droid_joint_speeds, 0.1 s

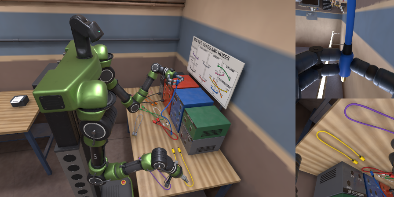R joints 16 -14 138 1 -80 -149, 432 -266 222, 24 30 -93, -78 62 0, 126, tips 0 -75 145, 12 74 147, -12 74 147. L joints 20 26 122 67 -80 -122, 558 149 570, 9 -99 -7, 100 9 0, 11, tips 0 15 127, 12 -13 130, -12 -13 130. Torso joints 677. Base. Camera 156 -703 1061, 19 80 -56, 98 -20 4

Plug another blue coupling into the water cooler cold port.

[0.00, 0.00, 0.00, 0.00, 0.00, 0.00, 0.00, 0.000, 0.000, 0.000, 0.000, 0.000, 0.000, 0.000, 0.000, 0.000, 0.00, 0.00, 0.00, 0.00, 0.00, 0.00, 1.00, 0.000, 0.000, 0.000, 0.000, 0.000, 0.000, 0.000, 0.000, 0.000, 0.000, 0.000, 0.000, 0.00]
